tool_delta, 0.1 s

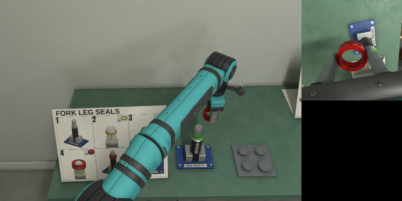R 208 813 705, 0 100 0, 4 0 -100, 55. Base. Camera 1041, -1 72 69, 100 2 0

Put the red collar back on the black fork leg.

R468528474500500498490 B500500500
